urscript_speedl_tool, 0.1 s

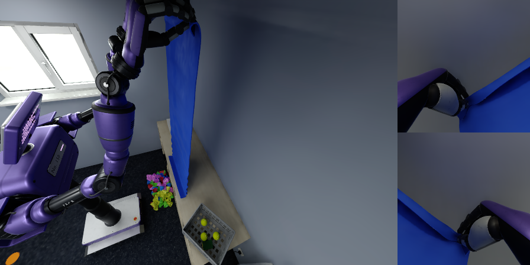R -41 51 593, 92 -12 37, -11 -99 -4, 3, tips 27 73 217, 38 101 222, 7 103 220, -22 92 213, -48 95 191. L -218 50 1039, 92 -12 37, 11 99 4, 1, tips 27 -85 214, 37 -114 220, 7 -110 221, -22 -106 213, -48 -109 191. Camera 2450, 5 70 71, 100 -8 0

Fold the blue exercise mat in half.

speedl(in_tool([0.000, 0.000, 0.000, 0.00, 0.00, 0.00]), a=5) # right
rq_move(255) # right
set_thumb([0.000, 0.000, 0.000]) # right
set_index([0.000, 0.000, 0.000]) # right
set_middle([0.000, 0.000, 0.000]) # right
set_ring([0.000, 0.000, 0.000]) # right
set_little([0.000, 0.000, 0.000]) # right
speedl(in_tool([0.000, 0.000, 0.000, 0.00, 0.00, 0.00]), a=5) # left
rq_move(255) # left
set_thumb([0.000, 0.000, 0.000]) # left
set_index([0.000, 0.000, 0.000]) # left
set_middle([0.000, 0.000, 0.000]) # left
set_ring([0.000, 0.000, 0.000]) # left
set_little([0.000, 0.000, 0.000]) # left
